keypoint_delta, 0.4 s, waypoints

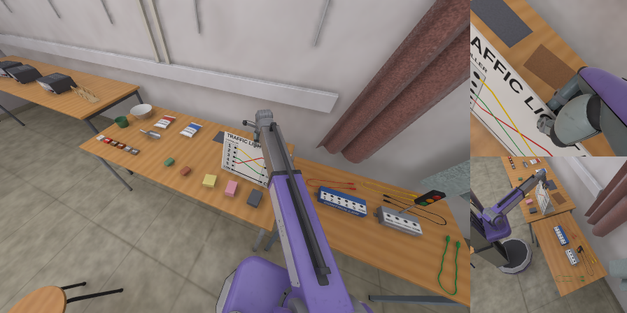R 119 650 663, -14 94 -30, 25 33 91, 0, tips 15 42 122, 21 55 121, 4 52 123, -12 50 118, -27 50 106. Base. Head 23 49. Camera 926, 0 75 66, 100 0 0

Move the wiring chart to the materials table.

R506505514496496492495497491t500532482i499484494m501483489r500499499l500500500 B500500500 E500500
